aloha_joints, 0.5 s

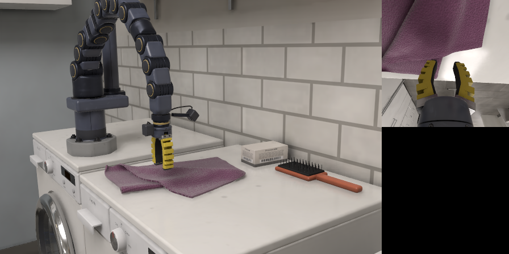R joints -4 20 2 19 -3 15 -86, 479 11 75, -1 0 -100, 100 -4 -1, 34. Camera 1329 -448 353, -83 53 -20, 54 84 -2
[-0.065, 0.352, 0.042, 0.327, -0.054, 0.262, -1.499, 0.38]

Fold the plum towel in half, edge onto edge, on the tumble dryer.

[-0.112, 0.467, 0.031, 0.133, -0.016, 0.404, -1.013, 0.43]
